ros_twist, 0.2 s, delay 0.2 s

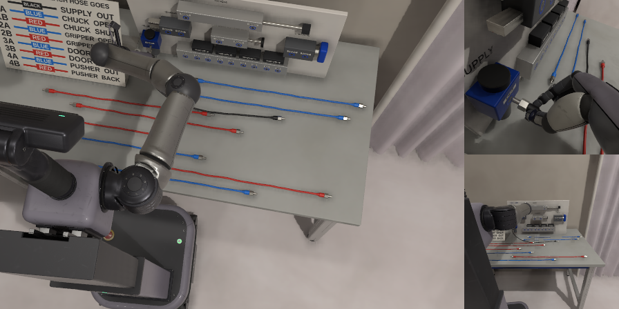R 561 -65 891, 54 6 -84, -16 -97 -17, 1, tips 14 30 104, 13 49 105, 6 38 53, -9 36 46. Base. Camera -178 -425 2281, 30 4 -95, 9 -100 -2

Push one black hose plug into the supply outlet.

twist: {linear: {x: 0.009, y: -0.002, z: 0.003}, angular: {x: 0.00, y: 0.00, z: 0.00}}
gripper: {position: 0.000}
thumb: {thumb_x: 0.000, thumb_y: 0.000, thumb_z: 0.000}
index: {index_x: 0.000, index_y: 0.000, index_z: 0.000}
middle: {middle_x: 0.000, middle_y: 0.000, middle_z: 0.000}
ring: {ring_x: 0.000, ring_y: 0.000, ring_z: 0.000}
cmd_vel: {linear: {x: 0.000, y: 0.000}, angular: {z: 0.00}}
